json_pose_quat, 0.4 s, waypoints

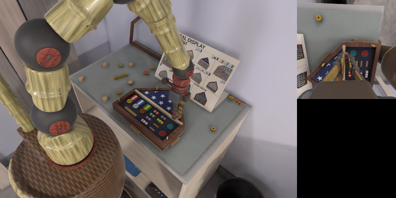R 473 -159 117, -2 -1 -100, -100 0 2, 11. Base. Camera -77 -467 909, 51 44 -74, 65 -76 0
{"arm": {"position": [0.473, -0.159, 0.117], "rotation": [0.010, 0.708, -0.706, -0.005], "gripper": 0.011}, "base": [0.000, 0.000, 0.000]}

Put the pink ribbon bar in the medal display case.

{"arm": {"position": [0.389, -0.105, 0.096], "rotation": [0.017, 0.684, -0.729, -0.016], "gripper": 0.008}}
